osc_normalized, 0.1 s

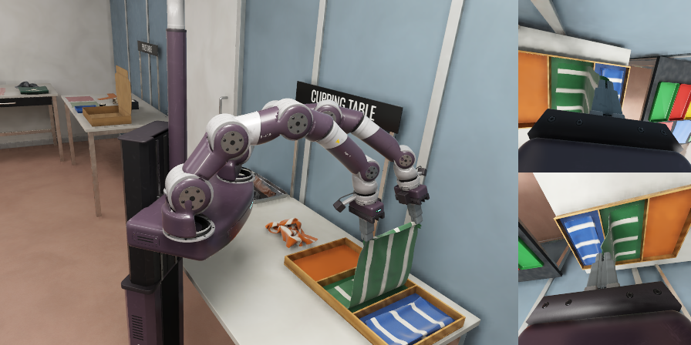R 510 96 304, 17 11 -98, -71 70 -5, 2. L 668 269 305, 36 5 -93, 68 -70 23, 2. Base. Camera 434 -992 885, -22 91 -36, 96 26 6

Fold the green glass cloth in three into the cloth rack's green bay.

[-0.006, 0.003, -0.019, 0.000, 0.000, 0.000, 1.00, -0.005, 0.005, -0.023, 0.000, 0.000, 0.000, 1.00, 0.000, 0.000, 0.000]
